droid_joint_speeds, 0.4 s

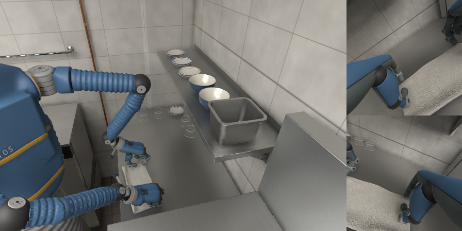R joints 64 -18 58 55 38 21 -106, 522 396 873, -10 20 -97, 67 74 8, 13, tips 30 47 176, 31 103 178, 11 70 119, -19 65 107. L joints 85 43 0 123 0 79 6, 298 572 873, 5 6 -100, -67 -73 -8, 13, tips 29 -47 176, 31 -103 179, 11 -70 120, -18 -65 107. Torso joints 563. Camera 1019 -175 2003, -42 70 -58, 86 52 0

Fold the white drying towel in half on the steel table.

[0.13, -0.06, 0.00, 0.00, 0.25, 0.01, -0.13, 0.91, 0.000, 0.000, 0.000, 0.000, 0.000, 0.000, 0.000, 0.000, 0.000, 0.000, 0.000, 0.000, 0.28, 0.04, -0.19, 0.11, -0.03, -0.09, -0.04, 0.91, 0.000, 0.000, 0.000, 0.000, 0.000, 0.000, 0.000, 0.000, 0.000, 0.000, 0.000, 0.000, 0.000]
